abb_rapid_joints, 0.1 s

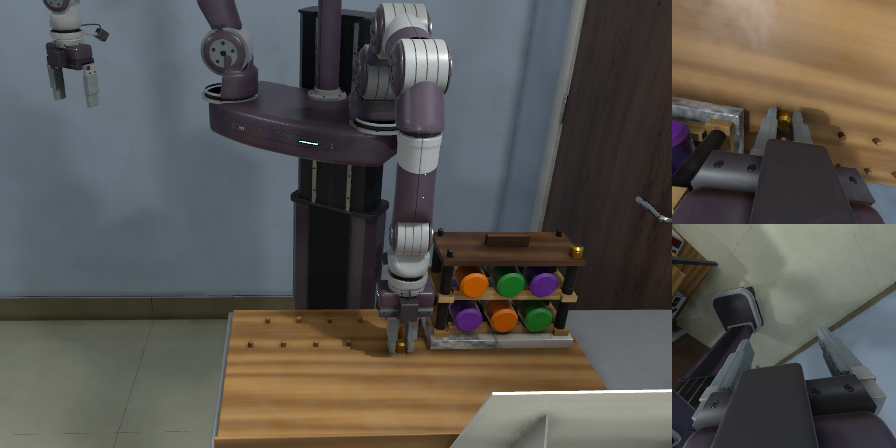R joints 65 16 13 109 0 42 -65, 214 -512 317, 0 0 -100, 0 -100 0, 94. L joints 34 50 37 90 -6 2 4, 330 370 25, -1 0 -100, 52 -85 0, 22. Torso joints 882. Base. Camera 1273 692 752, -80 -40 -44, -46 89 4
T_ROB_R: MoveAbsJ [64.7,16.2,13.0,109.1,0.0,41.8,-64.7], vmax, fine, tool0;
T_ROB_R: g_MoveTo 94.0;
T_ROB_L: MoveAbsJ [33.8,50.4,37.3,90.3,-6.4,2.2,3.9], vmax, fine, tool0;
T_ROB_L: g_MoveTo 21.7;
Set_torso [881.9];
Set_base [0.0,0.0,0.0];

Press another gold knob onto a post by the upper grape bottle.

T_ROB_L: MoveAbsJ [33.7,50.3,37.5,90.2,-6.6,2.3,4.1], vmax, fine, tool0;
T_ROB_L: g_MoveTo 0.0;
